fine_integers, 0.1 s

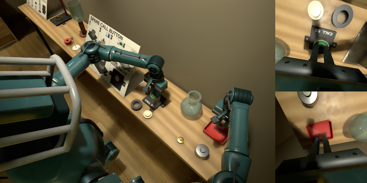R 584 -257 76, 0 0 -100, -6 100 0, 13. L 502 69 57, 0 0 -100, -6 100 0, 18. Base. Camera 130 -321 817, 33 49 -81, 76 -64 -8
58434,-25650,7650,968,-31386,-20,1324,50171,6874,5662,954,-31370,-21,1799,0,0,0

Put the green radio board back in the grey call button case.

58426,-25663,7668,968,-31386,-21,752,50004,6784,6468,945,-31375,-19,1799,-15,-19,-3
